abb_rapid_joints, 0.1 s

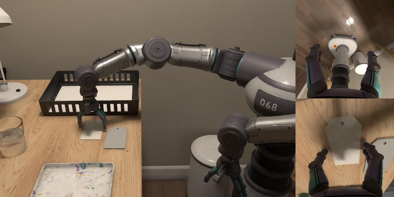R joints 111 49 24 40 -41 -72 -158, 372 -463 21, 0 1 -100, -68 74 1, 67, tips 0 -39 98, 8 39 98, -8 40 98. L joints 110 7 64 91 111 67 -15, 326 -4 30, 0 0 -100, 0 -100 0, 83, tips 0 50 96, 8 -49 97, -8 -49 97. Torso joints 185. Camera 807 200 558, -63 -60 -49, -69 72 0
T_ROB_R: MoveAbsJ [110.5,48.8,23.9,40.3,-40.5,-72.4,-157.6], vmax, fine, tool0;
T_ROB_R: g_MoveTo 66.8;
T_ROB_R: Set_thumb [0.0,-38.6,97.8];
T_ROB_R: Set_index [7.6,39.0,98.3];
T_ROB_R: Set_middle [-7.6,40.0,98.4];
T_ROB_L: MoveAbsJ [110.2,6.9,63.6,91.3,111.2,67.2,-14.7], vmax, fine, tool0;
T_ROB_L: g_MoveTo 83.2;
T_ROB_L: Set_thumb [0.0,50.0,96.0];
T_ROB_L: Set_index [7.6,-49.3,96.7];
T_ROB_L: Set_middle [-7.6,-49.3,96.7];
Set_torso [184.6];

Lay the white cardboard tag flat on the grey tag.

T_ROB_R: MoveAbsJ [108.7,48.4,24.6,38.6,-39.9,-72.5,-158.8], vmax, fine, tool0;
T_ROB_R: g_MoveTo 67.9;
T_ROB_R: Set_thumb [0.0,-38.6,95.8];
T_ROB_R: Set_index [7.6,39.3,97.1];
T_ROB_R: Set_middle [-7.6,40.0,96.4];
